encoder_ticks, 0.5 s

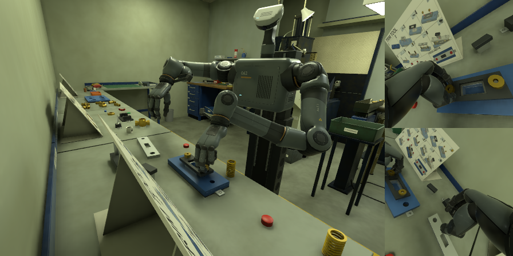R joints 59 81 -58 128 61 -61 53, 564 -177 1037, 1 1 -100, 96 27 1, 32, tips 17 22 124, 26 71 125, 6 71 124, -13 40 67. L joints 30 25 -40 109 6 -97 64, 582 104 923, 0 1 -100, -96 -27 0, 21, tips 17 -30 123, 25 -67 125, 6 -68 125, -13 -40 67. Torso joints 659. Base. Camera 998 480 1232, -65 -69 -31, -73 68 2
2718,2974,1389,3507,2746,1359,2656,32,17,22,124,26,71,125,6,71,124,-13,40,67,2392,2338,1597,3286,2119,947,2773,21,17,-30,123,25,-67,125,6,-68,125,-13,-40,67,659,0,0,2048

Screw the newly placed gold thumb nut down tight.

2717,2975,1390,3509,2746,1359,2657,32,17,22,124,25,71,125,6,71,124,-13,40,67,2391,2338,1596,3289,2119,946,2774,1,21,-62,109,24,-48,118,6,-48,116,-13,-40,61,659,0,0,2048
